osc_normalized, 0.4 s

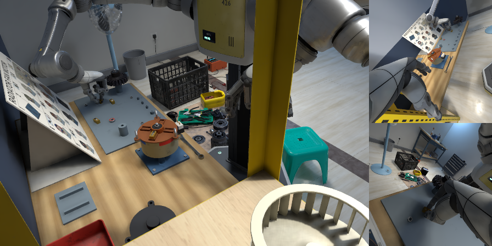R 519 -264 19, -9 -2 -100, -97 -22 9, 0, tips 17 39 134, 18 62 136, 7 48 70, -11 45 62. L 438 390 187, -1 0 -100, -61 79 0, 104, tips 9 10 133, 26 -112 134, 7 -112 135, -11 -43 71. Base. Camera 930 704 553, -53 -63 -56, -72 69 -8

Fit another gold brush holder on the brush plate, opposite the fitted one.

[0.005, -0.002, 0.045, 0.000, 0.000, 0.000, 1.00, 0.000, 0.000, 0.000, 0.000, 0.000, 0.000, 0.000, 0.007, -0.004, 0.000, 0.012, -0.004, 0.000, 0.000, 0.000, 0.000, 0.000, 0.000, -0.99, 0.000, 0.000, 0.000, 0.000, 0.000, 0.000, 0.000, 0.000, 0.000, 0.000, 0.000, 0.000, 0.000, 0.000, 0.000]
